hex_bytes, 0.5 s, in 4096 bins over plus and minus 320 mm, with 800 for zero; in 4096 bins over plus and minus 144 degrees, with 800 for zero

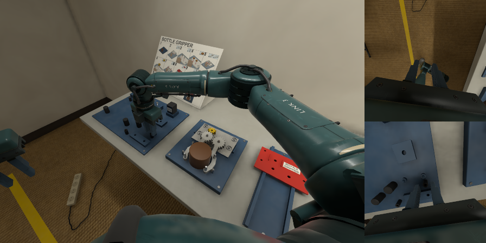R -127 409 401, 0 100 0, 80 0 -60, 26. L -408 340 173, 0 100 0, 78 0 63, 32. Base. Head -18 42. Camera 1277, 0 67 74, 100 0 0

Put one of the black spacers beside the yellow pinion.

801808832800800800C2C800800800800800800B4A800800800800800
